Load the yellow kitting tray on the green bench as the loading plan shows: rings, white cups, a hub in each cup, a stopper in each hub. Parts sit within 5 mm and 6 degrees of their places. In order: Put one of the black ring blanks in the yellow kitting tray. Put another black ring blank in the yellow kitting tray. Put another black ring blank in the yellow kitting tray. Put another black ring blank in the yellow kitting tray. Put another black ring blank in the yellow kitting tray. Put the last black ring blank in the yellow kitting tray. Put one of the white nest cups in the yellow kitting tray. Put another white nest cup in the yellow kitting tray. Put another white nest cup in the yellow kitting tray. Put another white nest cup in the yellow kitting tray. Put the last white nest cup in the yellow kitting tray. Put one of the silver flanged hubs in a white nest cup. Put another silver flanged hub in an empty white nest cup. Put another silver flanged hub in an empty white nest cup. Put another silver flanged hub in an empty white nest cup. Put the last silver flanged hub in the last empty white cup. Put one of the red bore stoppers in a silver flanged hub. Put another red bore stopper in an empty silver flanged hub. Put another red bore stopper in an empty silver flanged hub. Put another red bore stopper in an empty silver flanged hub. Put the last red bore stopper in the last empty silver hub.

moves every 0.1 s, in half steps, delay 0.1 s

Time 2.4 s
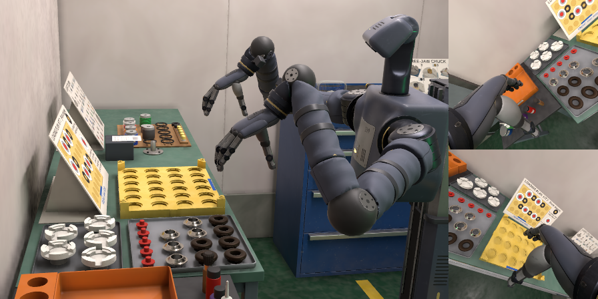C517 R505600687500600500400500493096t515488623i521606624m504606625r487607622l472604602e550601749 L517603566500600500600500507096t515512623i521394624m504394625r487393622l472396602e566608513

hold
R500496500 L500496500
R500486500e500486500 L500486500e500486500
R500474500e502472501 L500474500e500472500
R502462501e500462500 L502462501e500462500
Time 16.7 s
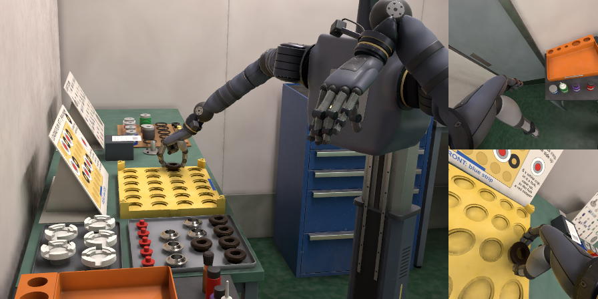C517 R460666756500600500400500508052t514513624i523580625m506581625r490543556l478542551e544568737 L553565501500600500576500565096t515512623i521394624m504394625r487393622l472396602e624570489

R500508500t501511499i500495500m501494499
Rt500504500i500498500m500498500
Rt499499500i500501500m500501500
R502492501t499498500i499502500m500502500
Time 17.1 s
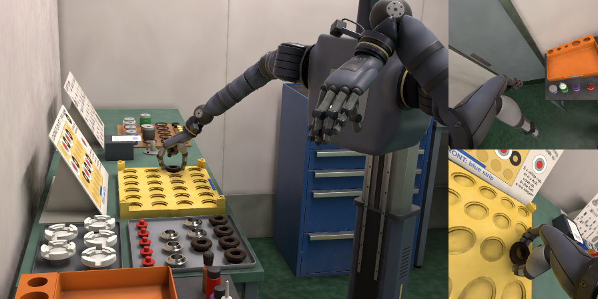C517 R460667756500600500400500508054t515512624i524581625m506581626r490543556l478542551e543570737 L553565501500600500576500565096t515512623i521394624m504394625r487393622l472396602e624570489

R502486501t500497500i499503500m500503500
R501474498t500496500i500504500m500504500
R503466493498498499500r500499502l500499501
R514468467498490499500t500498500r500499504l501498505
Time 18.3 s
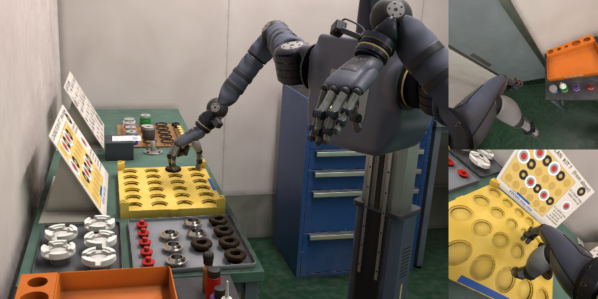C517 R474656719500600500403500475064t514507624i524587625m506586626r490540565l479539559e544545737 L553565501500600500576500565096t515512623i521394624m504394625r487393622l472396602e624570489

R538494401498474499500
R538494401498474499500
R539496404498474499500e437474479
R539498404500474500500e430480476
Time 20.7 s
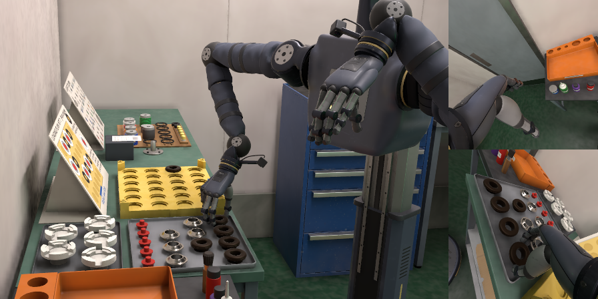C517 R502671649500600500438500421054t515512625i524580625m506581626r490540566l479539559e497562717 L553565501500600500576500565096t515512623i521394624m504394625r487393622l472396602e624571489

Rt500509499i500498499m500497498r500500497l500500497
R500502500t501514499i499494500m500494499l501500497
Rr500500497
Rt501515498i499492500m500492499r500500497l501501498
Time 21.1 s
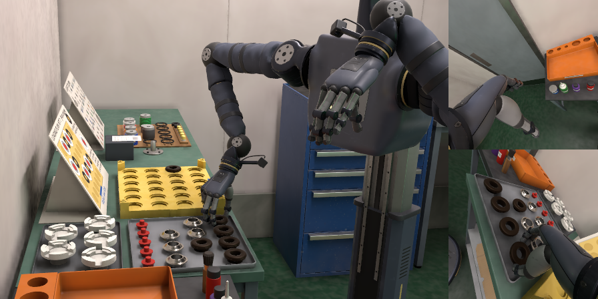C517 R503671649500600500438500421053t515513624i523581625m506581625r490540563l479539557e496562717 L553565501500600500576500565096t515512623i521394624m504394625r487393622l472396602e624571489

R500498500m500491499l500500498
R500484500r500500497l500500498
R497466503r500500497l500500498
R486448514498504499500
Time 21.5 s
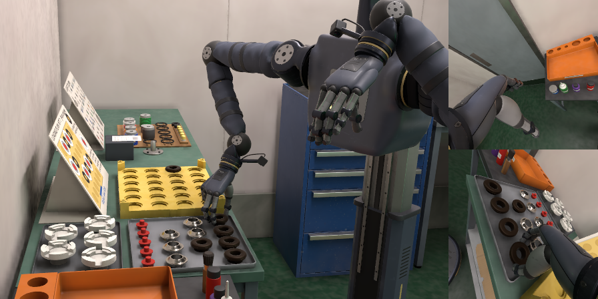C517 R502669649500600500438500421052t515513624i523580626m506581625r490540560l479540554e497561718 L553565501500600500576500565096t515512623i521394624m504394625r487393622l472396602e624571489

R473438528498508499500i500493499r500501497l500501498
R456444549500514500500
R439460566500520500500
R429474575500522500500t500515498m500492498r499501499l500501499
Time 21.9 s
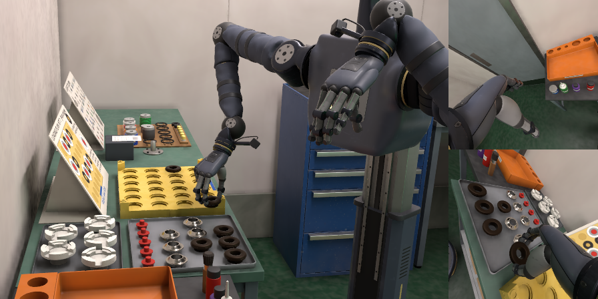C517 R495657658500600500432500427052t515513624i524580625m506581625r490541557l479541552e504547723 L553565501500600500576500565096t515512623i521394624m504394625r487393622l472396602e624571489

R425482578500522500500
R425488578500522500500
R427490578500524500500r500502499
R427494578500524500500
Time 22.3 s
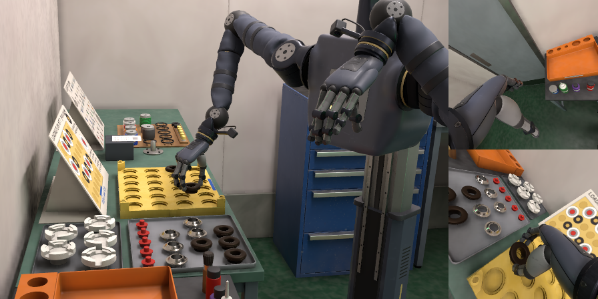C517 R479654675500600500421500439052t515513624i524580625m506581625r490542556l478542551e514538727 L553565501500600500576500565096t515512623i521394624m504394625r487393622l472396602e624571489

R427496578502522501500
R427500578502522501500
R427500578499524502500
R428502577499524502500
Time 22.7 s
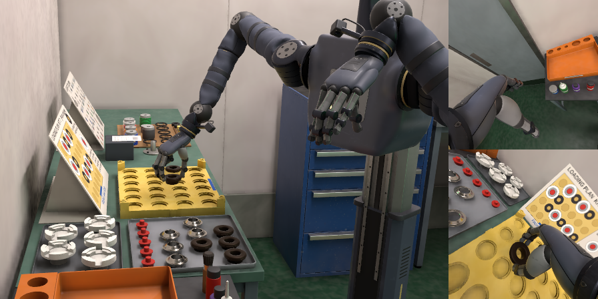C517 R462654692500600500411500454052t515513624i524580625m506581625r490543556l478542551e518539729 L553565501500600500576500565096t515512623i521394624m504394625r487393622l472396602e624571489

R427504578502522501500
R427506578502522501500
R426506576500522500500
R428510577500522500500
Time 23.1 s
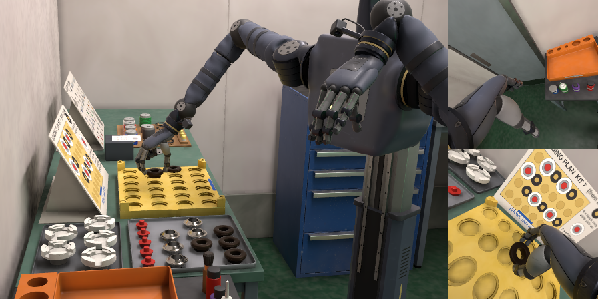C517 R446655709500600499405500470052t515513624i524580625m506581625r490543556l478542551e518545730 L553565501500600500576500565096t515512623i521394624m504394625r487393622l472396602e624571489

R428512577502522501500
R432514572502522501500
R439516566502520501500
R450520553501516503500
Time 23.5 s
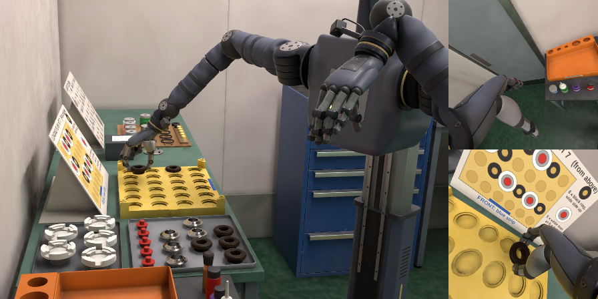C517 R431658726501600499401501486052t515513624i524580625m506581625r490543556l478542551e511553728 L553565501500600500576500565096t515512623i521394624m504394625r487393622l472396602e624571489

R465518538501512503500e477538487 Le500502500
R481510520e489522491
Re495506496
hold
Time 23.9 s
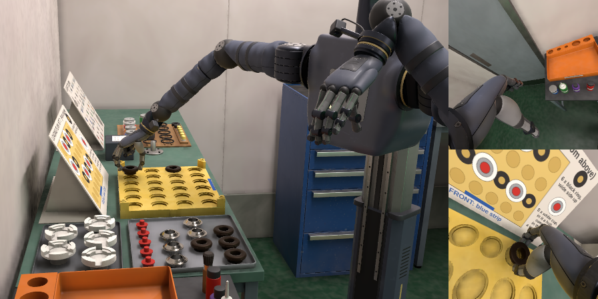C517 R424662733500600499400500493052t515513624i524580625m506581625r490543556l478542551e506561725 L553565501500600500576500565096t515512623i521394624m504394625r487393622l472396602e624571489

hold
hold
hold
hold
R502500501
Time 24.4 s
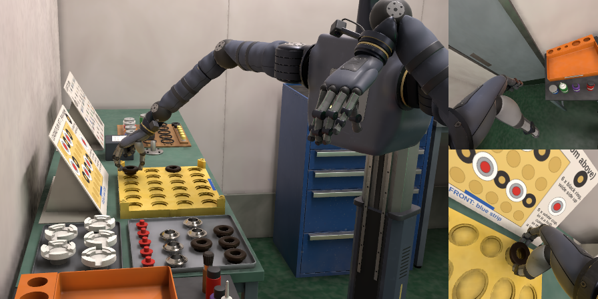C517 R424662733500600500400500493052t515513624i524580625m506581625r490543556l478542551e506561725 L553565501500600500576500565096t515512623i521394624m504394625r487393622l472396602e624571489

hold
hold
R501508498
R501516498
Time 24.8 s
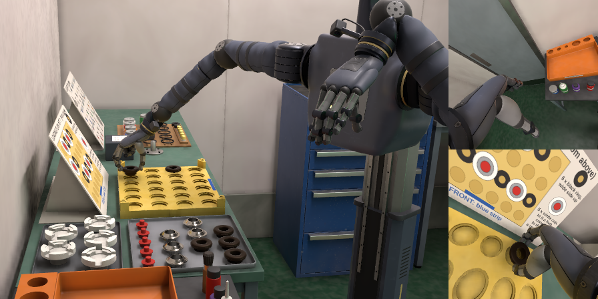C517 R425662733500600500400500493052t515513624i524580625m506581625r490543556l478542551e506561725 L553565501500600500576500565096t515512623i521394624m504394625r487393622l472396602e624571489

R499516497
R498516499
R500516500
R500510500t501511499i499495500m500494499
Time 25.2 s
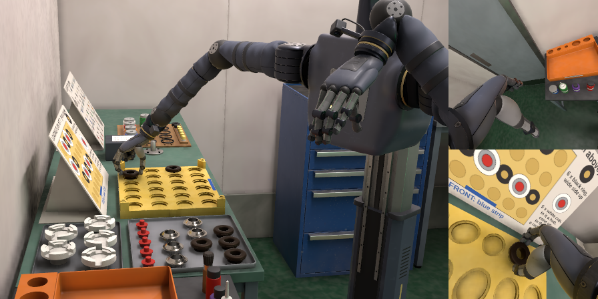C517 R425666732500600500400500493052t515513624i524580625m506581625r490543556l478542551e502561722 L553565501500600500576500565096t515512623i521394624m504394625r487393622l472396602e624571489

Rt500504500i500498500m500498500
Rt500499500i500501500m500501500
R502494501t500498500i500502500m500502500
R502488501t500497500i500503500m500503500
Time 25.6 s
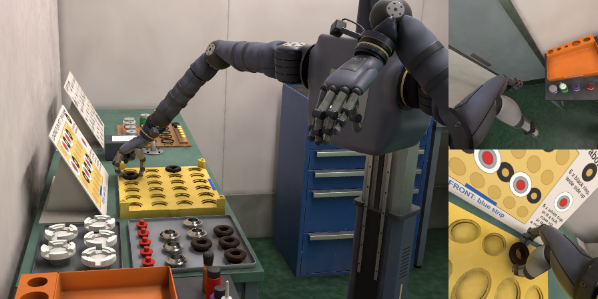C517 R424667732500600499400500493055t515511624i524581626m506582626r490543556l478542551e499561720 L553565501500600500576500565096t515512623i521394624m504394625r487393622l472396602e624571489

R503476499t500496500i500504500m500504500
R505466493i500504500r500498504l501498502
R519470469501504498500r500499503l501497503
R534480438500506500500i500502500m500501500r500498507l500499504
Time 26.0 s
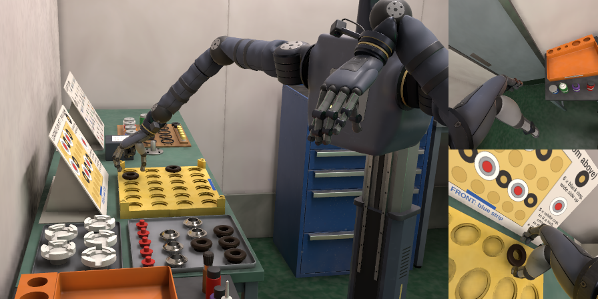C517 R426662731500600500400500494063t515508624i524585626m506586626r490542558l479540552e503558723 L553565501500600500576500565096t515512623i521394624m504394625r487393622l472396602e624571489

R541486415499506502500t500499500r500500504l500499504
R546490409500506500500r500500504
R551496406501508498500r500500502
R550498408500508500500r500500502l501500502
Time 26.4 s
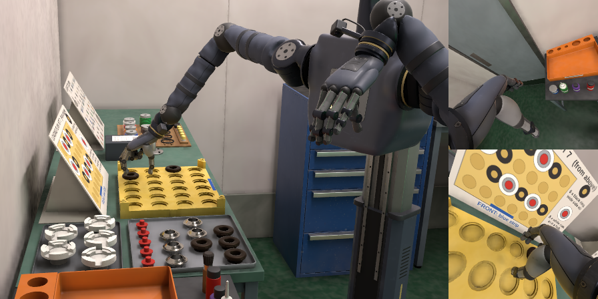C517 R435659713500600500400500499065t515507625i524587626m506586626r490541563l478539557e505548724 L553565501500600500576500565096t515512623i521394624m504394625r487393622l472396602e624571489

R550500408498508499500
R550498408498508499500r500499501
R550500408501506498500r500499501l500500501
R550502408501506498500r500499501l500500501
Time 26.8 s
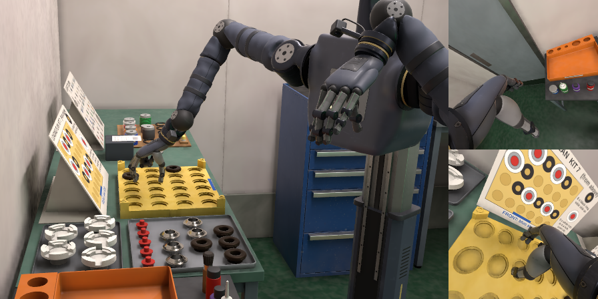C517 R446658692500600500400500505065t515507625i524587626m506586626r490541565l479539558e505545723 L553565501500600500576500565096t515512623i521394624m504394625r487393622l472396602e624571489

R550502408498508499500
R551500406498508499500
R550500408500508500500
R550502408500508500500
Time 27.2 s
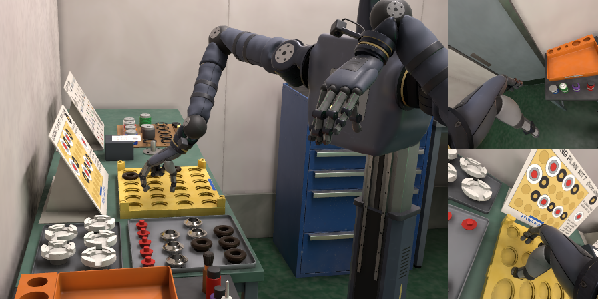C517 R457659672500600500401500511065t515507625i524587626m506586626r490540566l479539559e501550721 L553565501500600500576500565096t515512623i521394624m504394625r487393622l472396602e624571489

R550502408500508500500
R550502408500508500500
R550502408500506500500
R550504408501506498500e461576443
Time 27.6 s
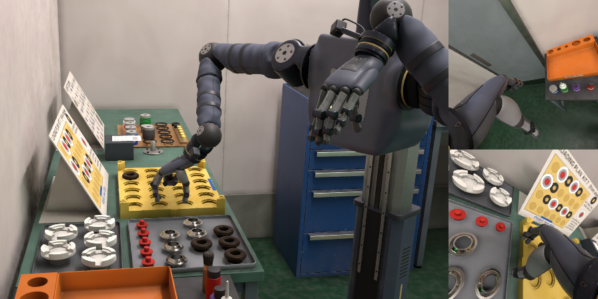C517 R468659652500600500401500517065t515507625i524587626m506586626r490540566l479539559e494563715 L553565501500600500576500565096t515512623i521394624m504394625r487393622l472396602e624571489

R550504408501508498500e460578430
R548504407500508500500e464580418
R550506408500508500500
R549506410500508500500
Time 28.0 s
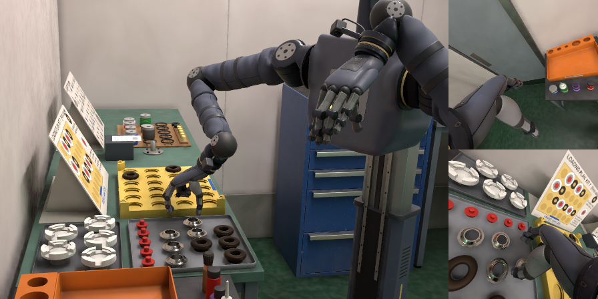C517 R479660631500600500403500523065t515507625i524587626m506586626r490540566l479539559e486580701 L553565501500600500576500565096t515512623i521394624m504394625r487393622l472396602e624571489

R548508414500508500500
R545510421500506500500e495562407
R535512436500506500500
R526512452
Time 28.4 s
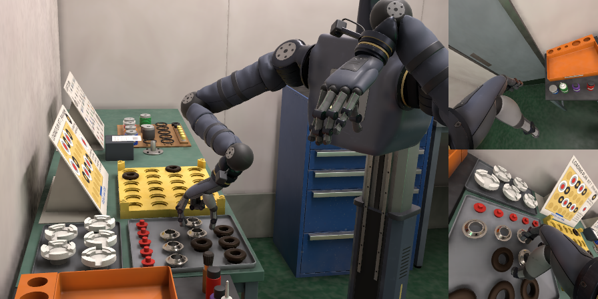C517 R489662613500600500404500528065t515507625i524587626m506586626r490540566l479539559e483596680 L553565501500600500576500565096t515512623i521394624m504394625r487393622l472396602e624571489

R514508476
hold
hold
hold
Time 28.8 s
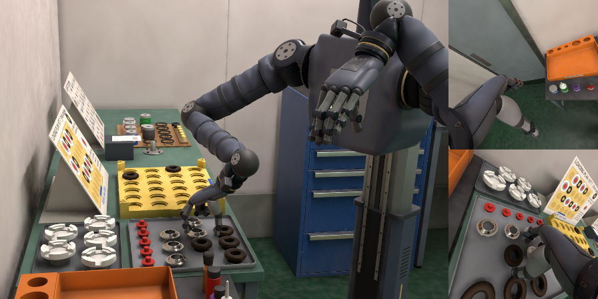C517 R492663608500600500404500529065t515507625i524587626m506586626r490540566l479539559e483601673 L553565501500600500576500565096t515512623i521394624m504394625r487393622l472396602e624571489

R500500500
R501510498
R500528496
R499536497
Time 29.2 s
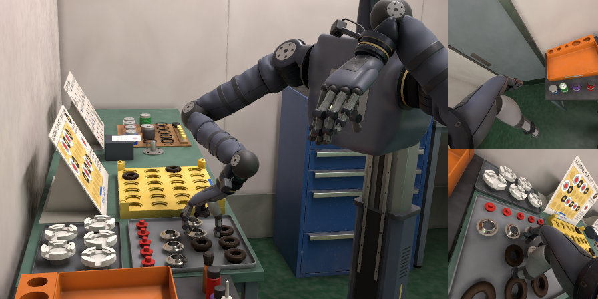C517 R492665608500600500404500529065t515507625i524587626m506586626r490540566l479539559e484601673 L553565501500600500576500565096t515512623i521394624m504394625r487393622l472396602e624571489

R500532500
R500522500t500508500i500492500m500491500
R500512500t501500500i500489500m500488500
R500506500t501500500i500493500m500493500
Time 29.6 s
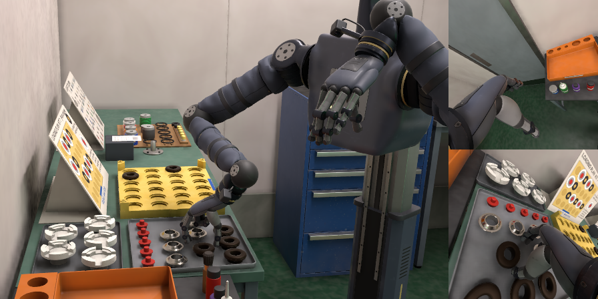C517 R491671608500600500404500529058t514509625i524582626m506581626r490540566l479539559e485604672 L553565501500600500576500565096t515512623i521394624m504394625r487393622l472396602e624571489

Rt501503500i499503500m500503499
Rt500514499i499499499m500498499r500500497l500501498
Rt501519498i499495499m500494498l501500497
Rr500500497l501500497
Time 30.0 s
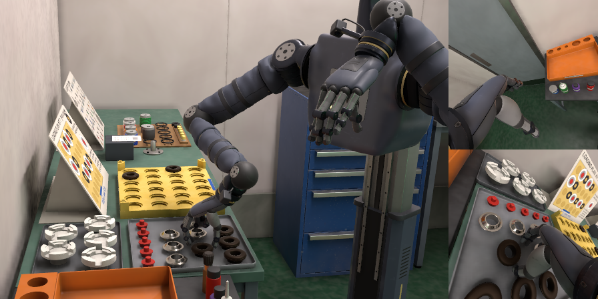C517 R491671608500600500404500529047t515516624i523578625m506577625r490540564l479539558e485604672 L553565501500600500576500565096t515512623i521394624m504394625r487393622l472396602e624571489

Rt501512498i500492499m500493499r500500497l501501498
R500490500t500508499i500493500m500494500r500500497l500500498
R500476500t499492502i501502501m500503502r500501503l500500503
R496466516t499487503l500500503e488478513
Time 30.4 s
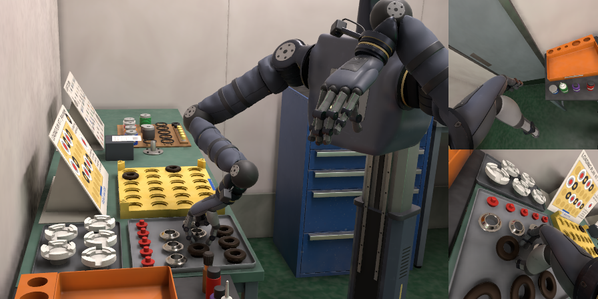C517 R492670608500600500404500529025t515530622i523570625m506568624r490540561l479539555e485604672 L553565501500600500576500565096t515512623i521394624m504394625r487393622l472396602e624571489

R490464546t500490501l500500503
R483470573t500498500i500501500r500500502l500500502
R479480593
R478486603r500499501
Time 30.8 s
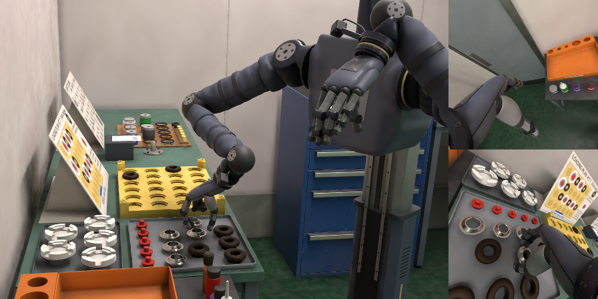C517 R489663619500600500404500529041t515519624i524574625m506574625r490541565l479539559e484597682 L553565501500600500576500565096t515512623i521394624m504394625r487393622l472396602e624571489

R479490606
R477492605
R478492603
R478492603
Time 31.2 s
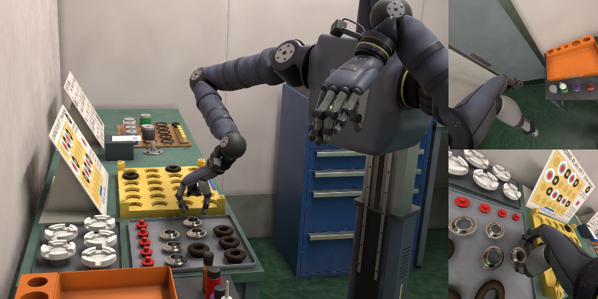C517 R484661643500600500404500529040t515519624i524574625m506574625r490540566l479539560e488581703 L553565501500600500576500565096t515512623i521394624m504394625r487393622l472396602e624571489

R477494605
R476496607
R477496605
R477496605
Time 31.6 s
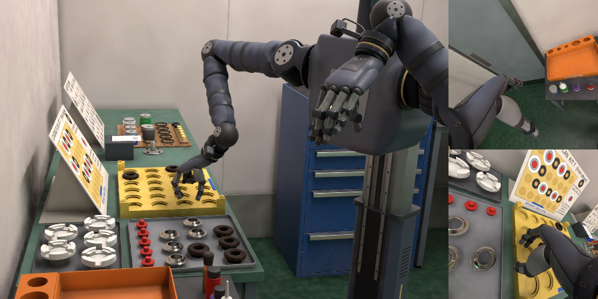C517 R479660666500600500404500529040t515519624i524574625m506574625r490540566l479539560e496560717 L553565501500600500576500565096t515512623i521394624m504394625r487393622l472396602e624571489

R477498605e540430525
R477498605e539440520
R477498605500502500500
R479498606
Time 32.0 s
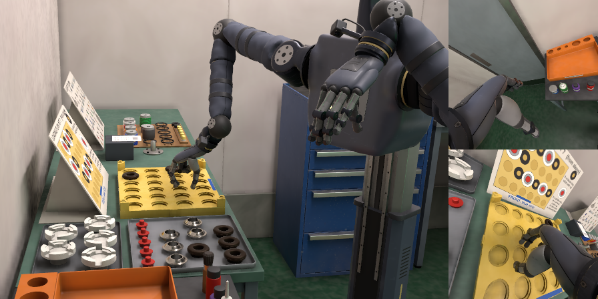C517 R474659689500600500404500529040t515519624i524574625m506574625r490540566l479539560e504544723 L553565501500600500576500565096t515512623i521394624m504394625r487393622l472396602e624571489

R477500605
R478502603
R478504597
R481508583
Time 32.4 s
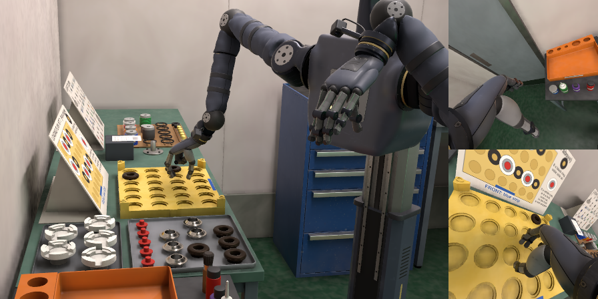C517 R469660712500600500404500530040t515519624i524574625m506574625r490540566l479539560e510537724 L553565501500600500576500565096t515512623i521394624m504394625r487393622l472396602e624571489

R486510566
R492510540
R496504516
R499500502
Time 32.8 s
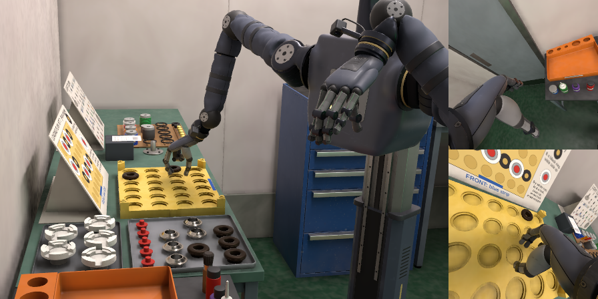C517 R467662724500600499404500530040t515519624i524574625m506574625r490540566l479539560e512538726 L553565501500600500576500565096t515512623i521394624m504394625r487393622l472396602e624571489

hold
hold
R502494484500498500500t500492500i500508500m500508500
R506490464500494500500t500488500i500512500m500513500
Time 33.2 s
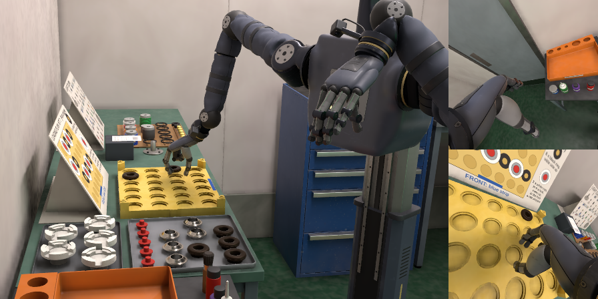C517 R467661724500600500404500529041t515519624i524575625m506575625r490540566l479539560e512538726 L553565501500600500576500565096t515512623i521394624m504394625r487393622l472396602e624571489

R511490440500490500500t500489500
R516492418500486500500
R520494402500484500500i500502500
R521496396500484500500
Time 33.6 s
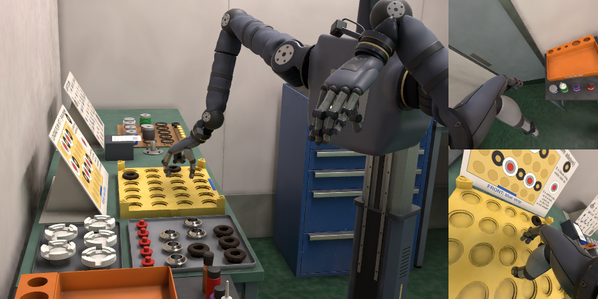C517 R469659709500600500402500521064t515507625i524586625m506587625r490540566l479539560e511536725 L553565501500600500576500565096t515512623i521394624m504394625r487393622l472396602e624571489

R521498394500484500500
R519498394500482500500
R519500394500482500500
R522500392500484500500
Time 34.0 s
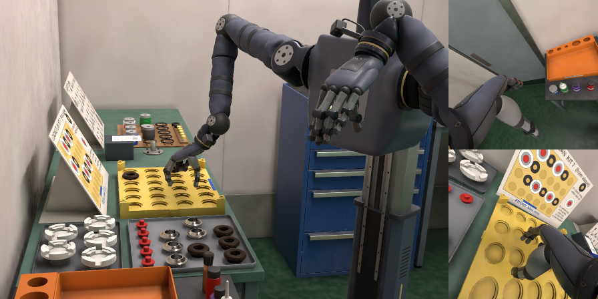C517 R474659685500600500400500508065t515507624i524587625m506587625r490540566l479539560e507541723 L553565501500600500576500565096t515512623i521394624m504394625r487393622l472396602e624571489

R522500392500484500500
R519500394500482500500
R519502394498482499500
R519502394498484499500
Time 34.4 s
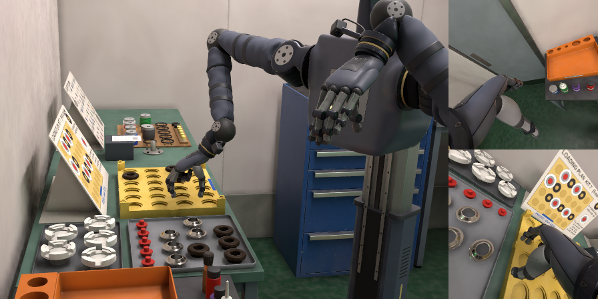C517 R478659662500600501400500496065t515507624i524587625m506587625r490540566l479539560e500552720 L553565501500600500576500565096t515512623i521394624m504394625r487393622l472396602e624571489

R519502394500484500500
R522502392500482500500
R522504392500482500500e462576444
R521504394500484500500
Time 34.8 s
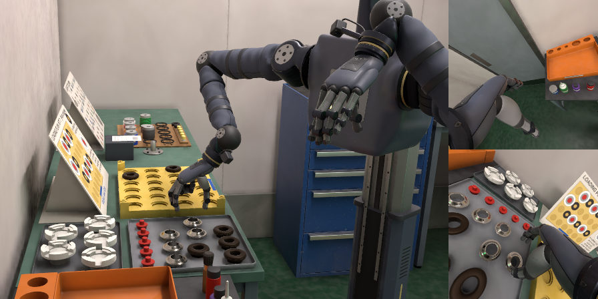C517 R483659638500600500402500483065t515507624i524587625m506587625r490540566l479539560e492569712 L553565501500600500576500565096t515512623i521394624m504394625r487393622l472396602e624571489

R519504394499484502500
R521506394499482502500
R519508400500484500500
R516508407498486499500e481548423
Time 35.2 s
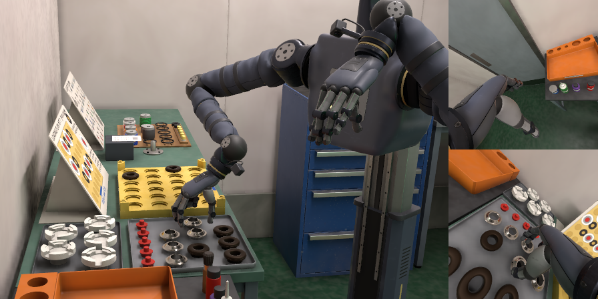C517 R487661615500600500405500470065t515507624i524587625m506587625r490540566l479539560e485585697 L553565501500600500576500565096t515512623i521394624m504394625r487393622l472396602e624571489

R515512426498488499500e486534434
R511512446500490500500
R507508473
hold
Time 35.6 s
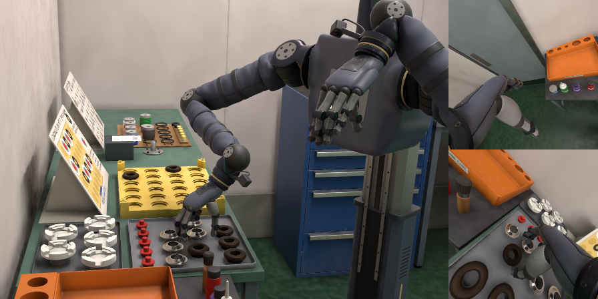C517 R490663600500600500407500463065t515507624i524587625m506587625r490540566l479539560e482594683 L553565501500600500576500565096t515512623i521394624m504394625r487393622l472396602e624571489

hold
hold
R500518500
R499534497
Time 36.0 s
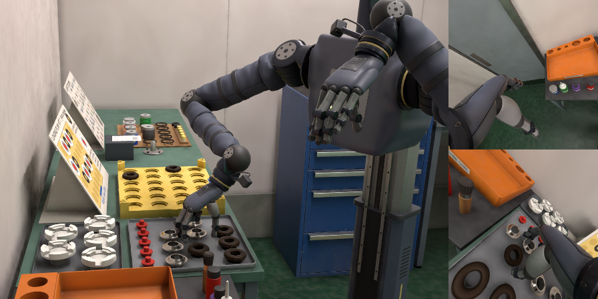C517 R490664600500600500407500463065t515507624i524587625m506587625r490540566l479539560e482594682 L553565501500600500576500565096t515512623i521394624m504394625r487393622l472396602e624571489

R499536497
R501530498t500504500i500496500m500496500
R502518501t500512500i500488500m500488500
R499506502m500488500
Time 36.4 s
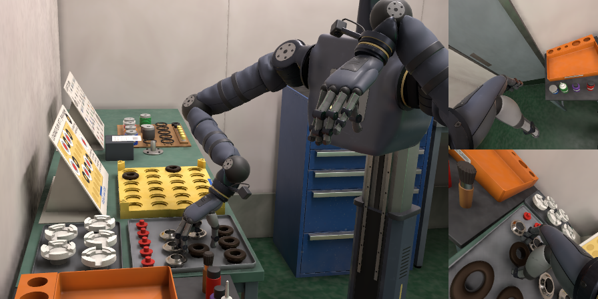C517 R490671600500600500407501463061t515509625i524584626m506585625r490540566l479539560e484597681 L553565501500600500576500565096t515512623i521394624m504394625r487393622l472396602e624571489

R500502500t500502500i500501500m500500499
Rt501507500i499501500m500500499r500501498l500500498
Rt501513498i499497499m500497498r500500497
Rt501513498i499495499m500495499r500500497l501500497
Rt501514498i500492499m500491499r500500497
